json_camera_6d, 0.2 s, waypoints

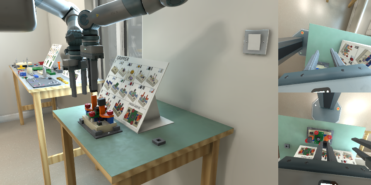R -188 -24 888, 0 97 25, -56 -20 81, 15. L -287 4 1042, 0 97 25, 58 -21 79, 50. Base. Camera 367, 0 -97 -25
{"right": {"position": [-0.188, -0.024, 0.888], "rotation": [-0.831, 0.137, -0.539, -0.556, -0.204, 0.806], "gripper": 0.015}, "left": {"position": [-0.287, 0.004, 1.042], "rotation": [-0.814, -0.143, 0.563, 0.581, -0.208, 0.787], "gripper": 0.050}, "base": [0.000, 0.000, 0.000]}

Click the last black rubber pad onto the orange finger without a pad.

{"right": {"position": [-0.189, -0.017, 0.891], "rotation": [-0.825, 0.144, -0.546, -0.565, -0.209, 0.799], "gripper": 0.007}, "left": {"position": [-0.286, 0.003, 1.042], "rotation": [-0.814, -0.143, 0.563, 0.581, -0.208, 0.787], "gripper": 0.050}, "base": [0.000, 0.000, 0.000]}
